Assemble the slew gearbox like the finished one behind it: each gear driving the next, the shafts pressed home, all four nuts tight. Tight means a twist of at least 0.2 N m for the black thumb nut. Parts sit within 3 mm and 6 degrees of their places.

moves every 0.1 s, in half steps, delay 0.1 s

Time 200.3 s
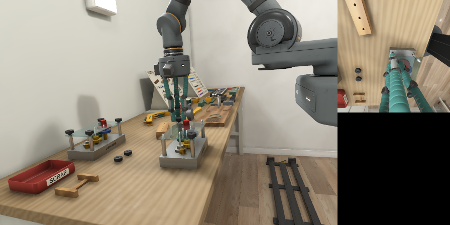C511 R502540434500600500592500539024e534422412

R500504500500614500500
R500504500500614500500
R500504500500614500500
R500504500501614498500
R500506500500614500500
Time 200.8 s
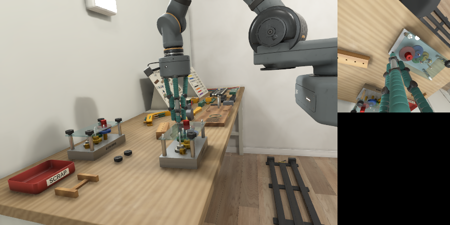C511 R502540434500600500577500437024e533423409

R500506500500614500500
R500504500498616499500
R500504500498608499500
R500504500501566498500
R500504500501522498500
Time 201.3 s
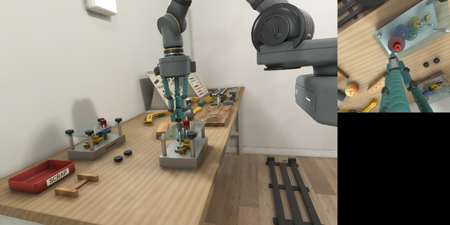C511 R502540434500600500482500402024e533425407

hold
hold
R500504500500500500510
R500502500500492500508
R500502500498452499500
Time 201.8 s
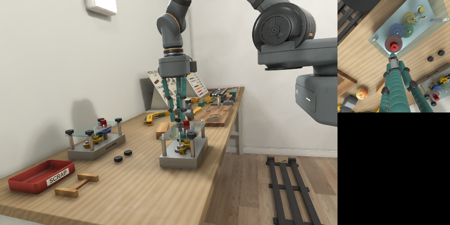C511 R502540434500600500472500404024e533425406

R500500500500408500500
R500500500500388500500
R500500500500384500500
R500500500500386500500
R500500500499386502500
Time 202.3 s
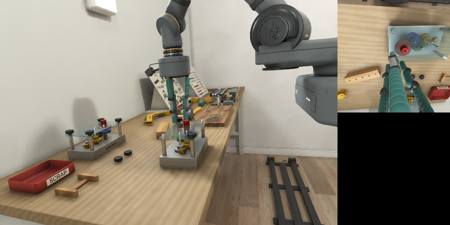C511 R502540434500600500551500414032e533424408

R500500500497386501500
R500500500498384499500
R499500502500384500500
R500500500499386502500
R502500501497386501500
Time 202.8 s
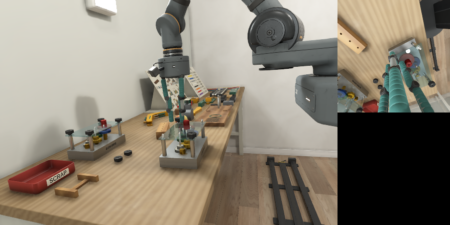C511 R502540434500600500600500507032e533423411

R501500503500386500500
R500500500500384500500
R499500497498384499500
R500500500497386501500
R499500502499386502500
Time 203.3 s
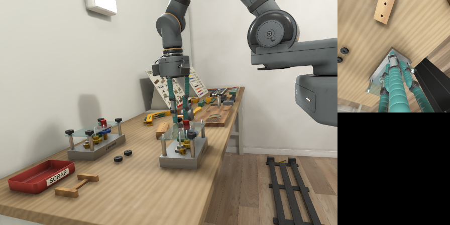C511 R502540434501600500538500593032e534422414

R500500500500386500500
R501500498500386500500
R500500500498384499500
R499500502498384499500
R500500500499386502500
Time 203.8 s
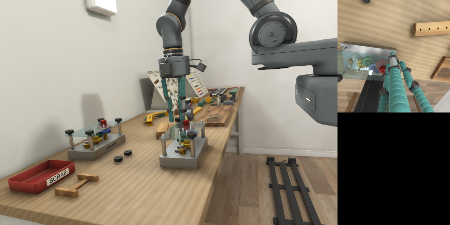C511 R502540434500600500434500575032e536422417

R500500500499386502500
R500500500500386500500
R500500500500392500487
R500500500498434499500
R500500500498478499500
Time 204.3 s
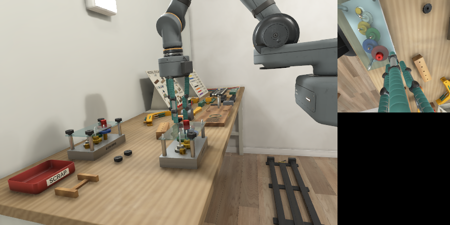C511 R502540434500600500404500471029e538422420

hold
hold
R500500500500502500492
R500500500500510500500
R500500500500548500500
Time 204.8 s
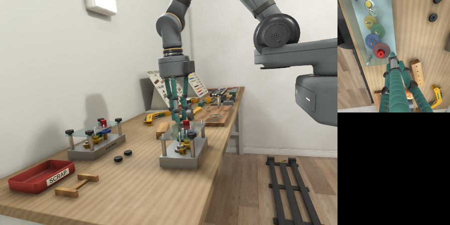C511 R502540434501600500405500467025e538422420

R500500500500592500500
R500500500500610500500
R500500500500612500500
R500500500500614500500
R500500500501614498500
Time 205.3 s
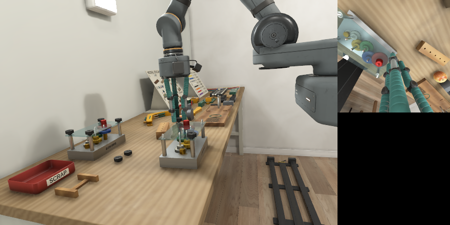C511 R502540434500600499411500545024e537422419

R500500500501614498500e490500481
R500500500500614500500
R500500500501612498500
R500500500501612498500
R500500500500614500500
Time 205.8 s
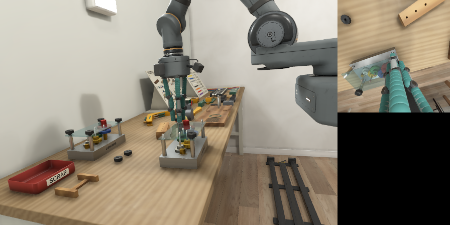C511 R502540434500600499499501600024e535422415

R500500500500614500500
R500502500501614498504
R500502500501614498500
R500502500501614498500
R500502500500612500500
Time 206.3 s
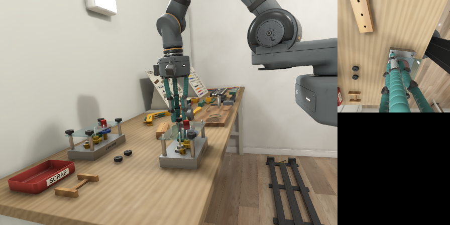C511 R502540434500600500589500546024e533422412

R500502500500612500500
R500502500501614498500
R500502500501614498500
R500502500501612498500
R500502500501612498500
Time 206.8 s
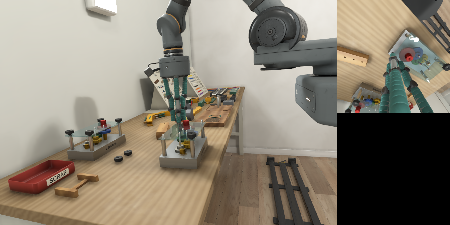C511 R502540434500600500582500442024e533424409

R500502500500614500500
R500502500501614498500
R500502500501614498500
R500502500500614500500
R500502500500606500500
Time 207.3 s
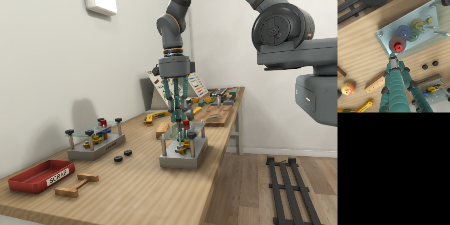C511 R502540434500600500487500401024e533425407

R500502500500566500500
hold
hold
hold
R500500500500500500510
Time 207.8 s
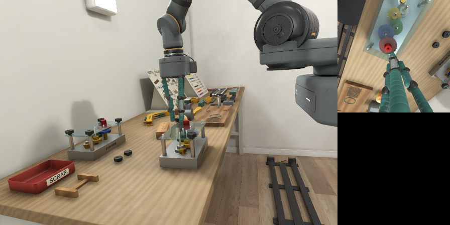C511 R502540434500600500440500420024e533426406

R500500500500492500507
R500500500500450500500
R500500500500408500500
R500500500500390500500
R500498500500386500500
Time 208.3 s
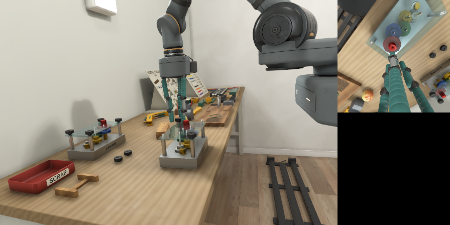C511 R502540434500600500472500404032e532425406

R500498500500386500500
R500500500500388500500
R499502502499388502500
R500500500497386501500
R500500500498388499500
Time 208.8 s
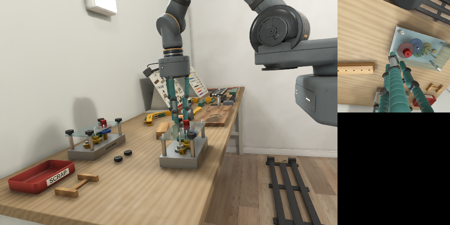C511 R502540434500600500572500431031e533424408

R500500500500388500500
R500500500499386502500
R500500500497386501500
R500500500498388499500
R500500500500388500500
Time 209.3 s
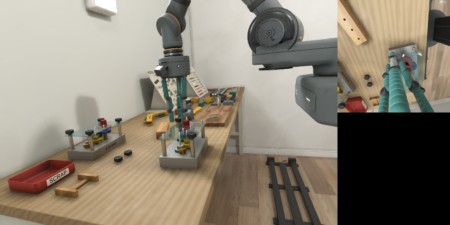C511 R502540434500600500595500532032e533423411

R500500500499388502500
R500500500497388501500
R499500502498386499500
R500500500500386500500
R500500500499388502500
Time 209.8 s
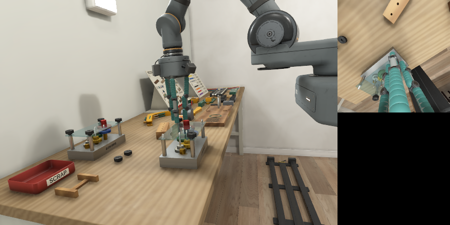C511 R502540434500600500515500599032e534422414

R500500500499388502500
R500500500500388500500
R500500500498388499500
R500500500498386499500
R500500500500386500500
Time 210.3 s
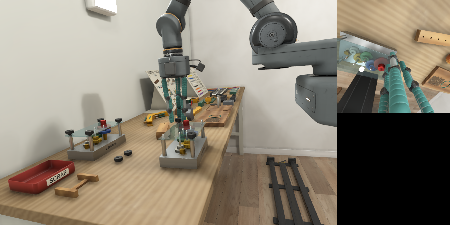C511 R502540434500600500420500559031e536422418

R500500500499388502500
R500500500499396502487
R500500500500436500500
R500500500500478500500
hold
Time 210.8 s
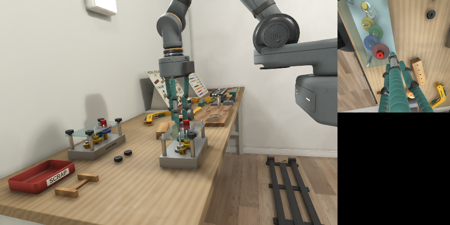C511 R502540434500600500404500471027e537422420

hold
hold
R500500500500508500493
R500500500500550500504
R500500500500592500500
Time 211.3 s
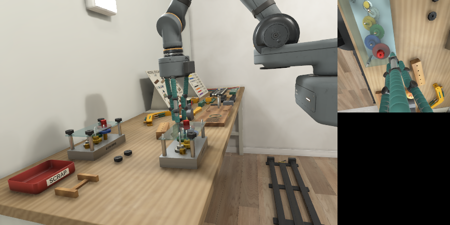C511 R502540434500600500404500472024e538422420

R500500500500610500500
R500500500500614500500
R500500500500614500500
R500500500500614500500
R500500500500612500500
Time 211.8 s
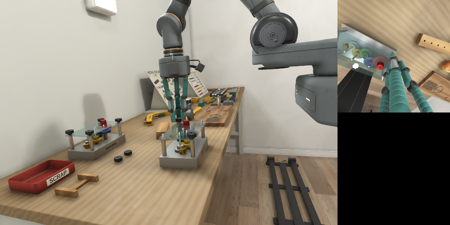C511 R502540434500600500425500566024e536422418

R500500500500612500500
R500500500500614500500
R500500500500614500500
R500500500500614500500
R500500500500614500500
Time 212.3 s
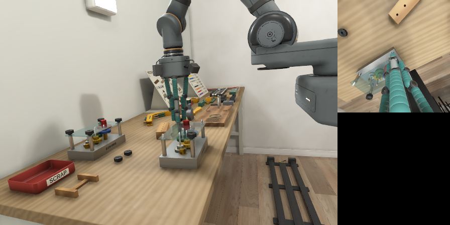C511 R502540434500600500523500597024e535422415

R500500500500614500500
R500500500498612499500
R500500500498612499500
R500500500500614500500
R500500500501614498500
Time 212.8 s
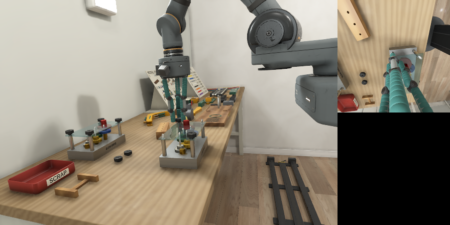C511 R502540434500600499597500524024e534422412

R500500500501614498500
R500500500501614498500
R500500500503614499500
R500500500503612499500
R500500500500612500500
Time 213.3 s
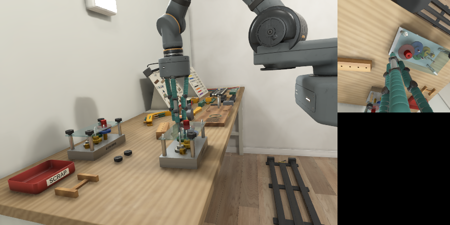C511 R502540434500600500557500418024e533424409

R500500500500614500500
R500500500501614498500
R500500500501614498500
R500500500500606500500
R500500500500564500500
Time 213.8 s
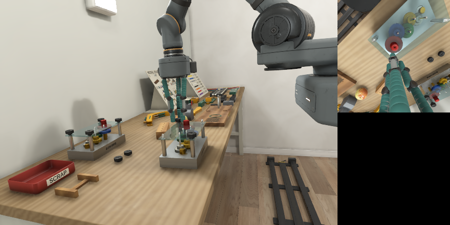C511 R502540434500600500463500407024e532425407

R500500500500522500500
hold
hold
R500500500500500500510
R500500500500500500508
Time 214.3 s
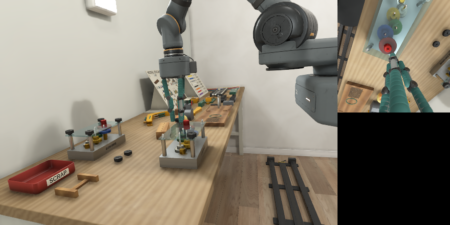C511 R502540434500600500438500422024e533425406

hold
hold
R500500500500490500500
R500500500500450500500
R500500500500408500500
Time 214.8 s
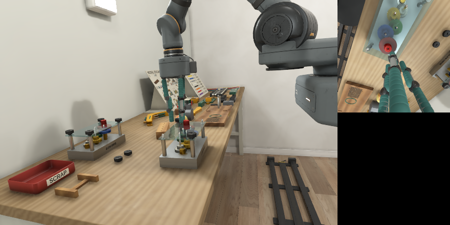C511 R502540434500600500440500420032e532425406

R500500500500390500500
R500500500500386500500
R500500500500386500500
R500500500500386500500
R500500500497388501500
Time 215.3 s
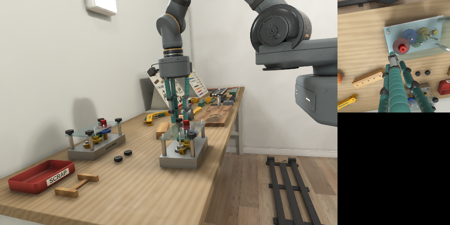C511 R502540434500600500535500406032e532424408

R499500502497388501500
R500500500500386500500
R500500500500386500500
R500500500497386501500
R500500500497386501500
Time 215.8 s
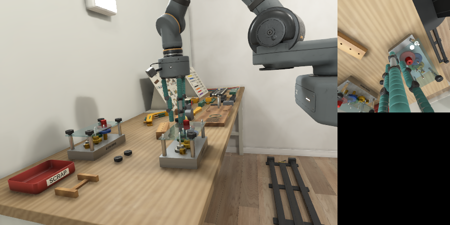C511 R502540434500600501599500488032e533423410

R500500500499386502500
R500500500500388500500
R500500500500388500500
R500500500498386499500
R500500500498386499500
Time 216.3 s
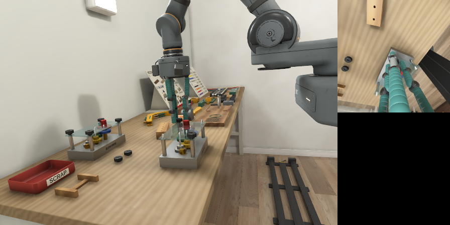C511 R502540434500600501556500583032e534422413

R500500500499386502500
R500500500499386502500
R502500501498388499500
R500500500498388499500
R500500500500386500500
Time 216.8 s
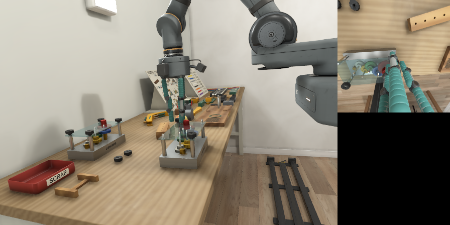C511 R502540434500600500452500588032e535422417

R500500500500386500500
R500500500498386499500
R500500500497386501500
R500500500499396502487
R500500500500436500500
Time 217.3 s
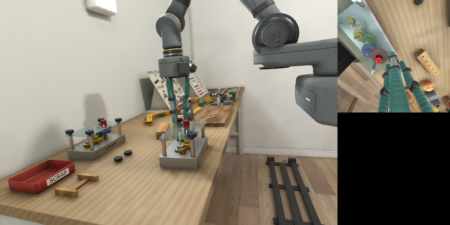C511 R502540434500600500400500497032e537422420

R500500500500478500500
hold
hold
R500500500500502500493
R500500500500508500500
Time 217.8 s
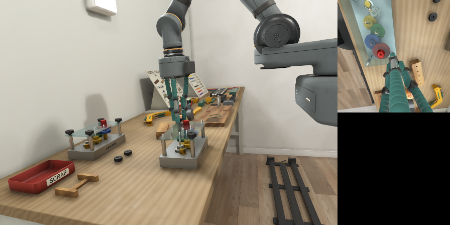C511 R502540434500600500405500468024e538422420

R500500500500548500500
R500502500500592500500e491498488
R500502500500610500500
R500502500500614500500
R500502500500614500500
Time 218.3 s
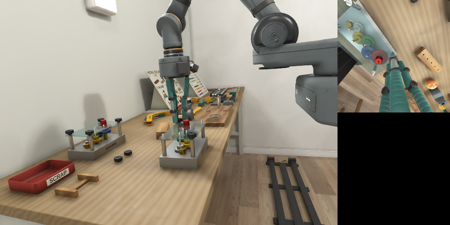C511 R502540434500600500403500526024e536422419

R500500500500614500500
R500502500500614500500
R500502500500612500500
R500502500500612500500
R500502500500614500500
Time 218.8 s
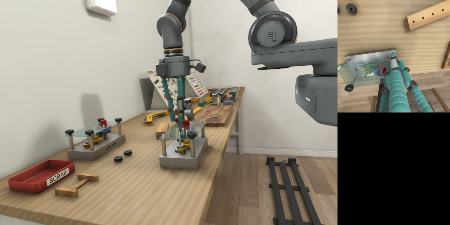C511 R502540434500600500479500598024e535422416

R500502500500614500500
R500502500500614500500
R500502500500614500500
R500502500500612500500
R500502500498612499500
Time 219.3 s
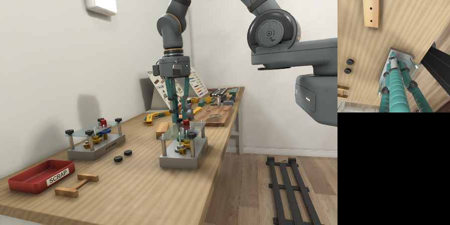C511 R502540434500600500577500563024e534422413

R500502500498614499500
R500502500501614498500
R500502500501614498500
R500502500500614500500
R500502500500612500500
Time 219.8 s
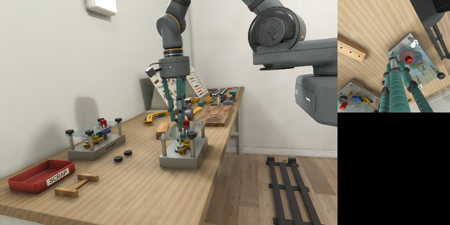C511 R502540434500600500592500460024e533423410

R500502500501612498500
R500502500501614498500
R500502500501614498500
R500502500501614498500
R500502500501614498500
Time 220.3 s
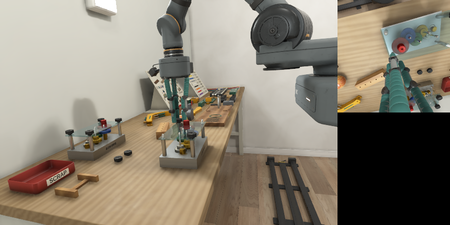C511 R502540434500600500507500400024e532425407

R500502500500604500500
R500502500500564500500
R500502500500522500500
hold
hold
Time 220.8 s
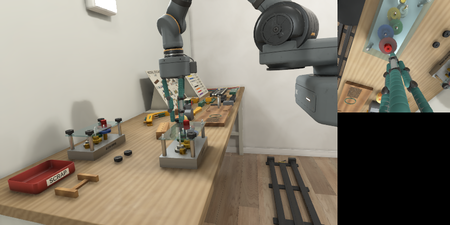C511 R502540434500600500439500421024e532426406

R500500500500498500510
R500500500500498500508
hold
hold
R500500500500476500500
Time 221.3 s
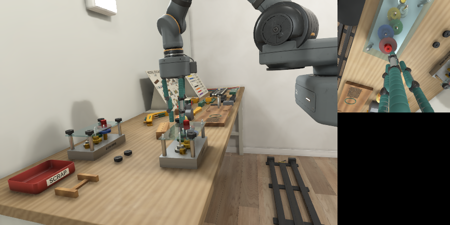C511 R502540434500600500439500421032e532426406

R500500500500432500500
R500500500500404500500
R500500500500396500500
R500498500500394500500
R500498500500394500500
